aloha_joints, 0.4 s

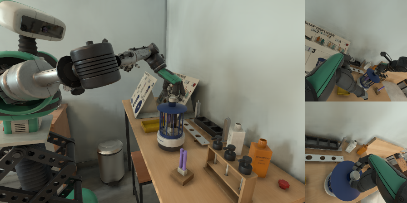R joints 116 48 -98 96 66 -95 92, 585 -259 238, 0 2 -100, 68 -73 -2, 30, tips 15 24 125, 24 69 125, 7 69 125, -10 41 65, -21 39 59. L joints 46 44 -18 128 -113 59 -99, 487 51 352, 5 -93 -36, -100 -5 -1, 72, tips 15 12 123, 15 -106 124, 6 -44 74, -10 -40 67, -21 -39 60. Torso joints 228. Camera 211 -812 442, 42 85 -31, 90 -44 0
[0.805, 0.763, -0.313, 2.229, -1.966, 1.036, -1.720, 0.75, 0.015, 0.012, 0.123, 0.015, -0.106, 0.124, 0.006, -0.044, 0.074, -0.010, -0.040, 0.067, -0.021, -0.039, 0.060, 2.024, 0.836, -1.717, 1.671, 1.155, -1.656, 1.604, 0.31, 0.015, 0.024, 0.125, 0.024, 0.069, 0.125, 0.007, 0.069, 0.125, -0.010, 0.041, 0.065, -0.021, 0.039, 0.059, 0.228]

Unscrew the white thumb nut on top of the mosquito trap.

[0.800, 0.763, -0.316, 2.230, -1.970, 1.033, -1.721, 0.75, 0.015, 0.012, 0.123, 0.015, -0.106, 0.124, 0.006, -0.043, 0.075, -0.010, -0.040, 0.067, -0.021, -0.039, 0.061, 2.013, 0.829, -1.712, 1.670, 1.137, -1.669, 1.599, 0.11, 0.016, 0.033, 0.123, 0.024, 0.065, 0.124, 0.007, 0.065, 0.124, -0.010, 0.040, 0.064, -0.021, 0.040, 0.058, 0.230]
